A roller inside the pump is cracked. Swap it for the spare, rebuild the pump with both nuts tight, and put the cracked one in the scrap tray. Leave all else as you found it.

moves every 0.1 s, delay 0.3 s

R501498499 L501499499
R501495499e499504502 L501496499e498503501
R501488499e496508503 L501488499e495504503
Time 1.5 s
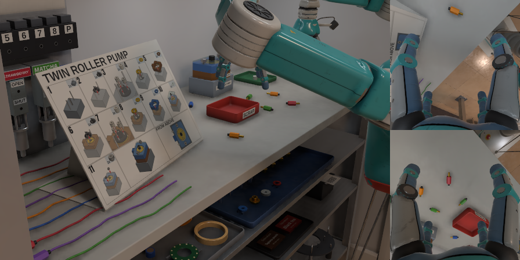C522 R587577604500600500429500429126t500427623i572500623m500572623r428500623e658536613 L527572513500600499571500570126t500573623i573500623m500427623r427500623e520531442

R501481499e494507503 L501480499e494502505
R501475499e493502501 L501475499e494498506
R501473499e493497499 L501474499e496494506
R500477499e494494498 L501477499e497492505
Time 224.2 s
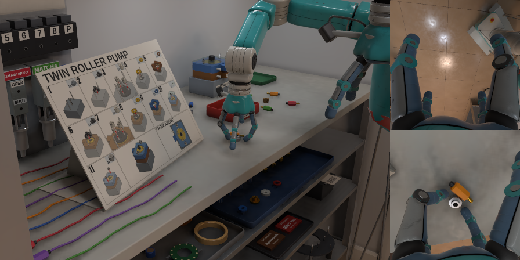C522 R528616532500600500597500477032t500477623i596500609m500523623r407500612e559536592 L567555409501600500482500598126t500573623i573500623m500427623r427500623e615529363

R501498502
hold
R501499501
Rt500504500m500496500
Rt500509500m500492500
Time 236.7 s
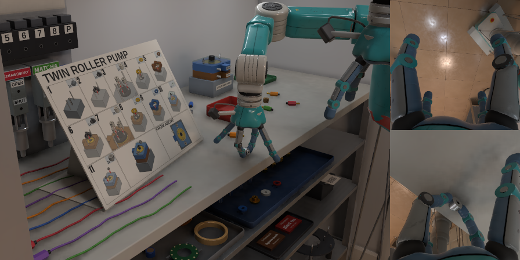C522 R531614506495600504559500581016t500485622i589500615m500515622r415500617e553542570 L567555409501600500482500598126t500573623i573500623m500427623r427500623e615529363

R503499499511500515500
R503499498511500514500
R502499499511500514500
R502499499510499515500
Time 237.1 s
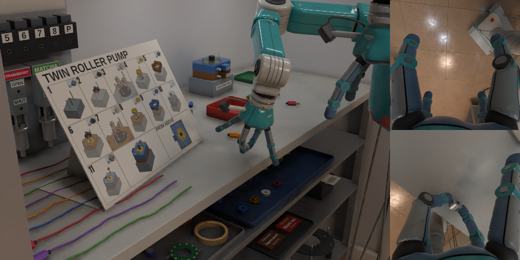C522 R531613506474594519559500581016t500485622i589500615m500515622r415500617e553538562 L567555409501600500482501598126t500573623i573500623m500427623r427500623e615529363

R503500499510499515500
R503500499510500514500
R502501499511500514500
R502502499511500515500
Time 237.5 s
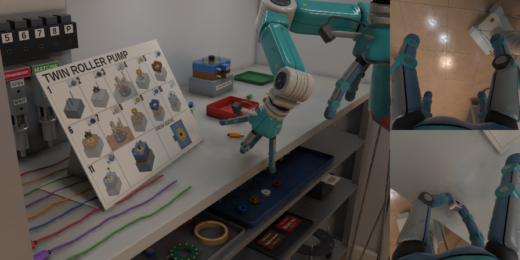C522 R532613506454582533558500581016t500485622i589500615m500515622r415500617e554538551 L567555409501600500482500598126t500573623i573500623m500427623r427500623e615529363

R502502499510500515500
R502502500510500515500e508507473
R502502500511500515500e511505469
R502503499511500515500e514505466
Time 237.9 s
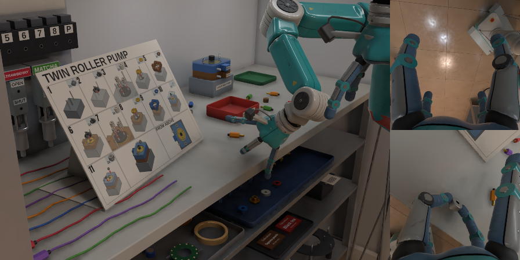C522 R532613505438564545559500581016t500485622i589500615m500515622r415500617e556540539 L567555409501600500482500598126t500573623i573500623m500427623r427500623e615529363

R502504499510500514500e516505466
R502505500510500514500e516514469
R501505500510500515500e513522478
R501506500507500510500e507522490
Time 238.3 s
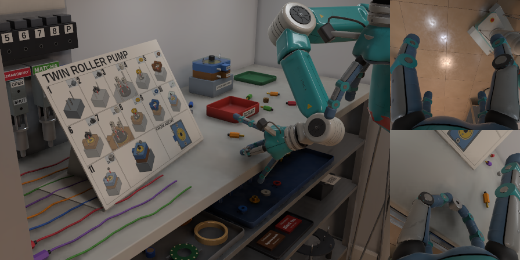C522 R532615505426541554559500581016t500485622i589500615m500515622r415500617e562543525 L567555409501600500482500598126t500573623i573500623m500427623r427500623e615529363

R502506500503500504500
R501503500
hold
hold
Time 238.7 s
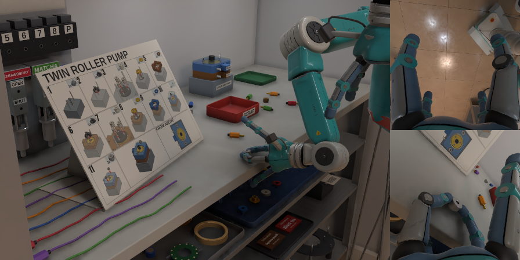C522 R532617505421521558559500581016t500485622i589500615m500515622r415500617e566551519 L567555409501600500482500598126t500573623i573500623m500427623r427500623e615529363

hold
Rt500502499m500497499r498500498
Rt500501500m500499500r499500500
Rt500499500m500501500
Rt500498500m500502500
hold
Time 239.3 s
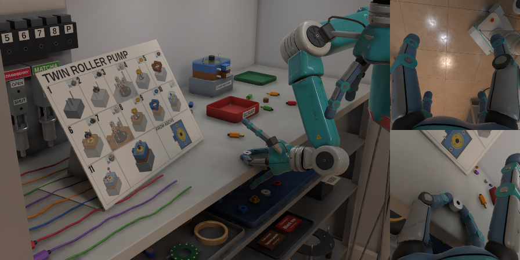C522 R532618505421521557559500581016t500485622i589500615m500515622r415500618e566551519 L567555409501600500482500598126t500573623i573500623m500427623r427500623e615529363

R501498500r501500501
Rt500497500m500503500
Rt500496500m500504500
Rt500498500m500503500r499500500
Rm500501500
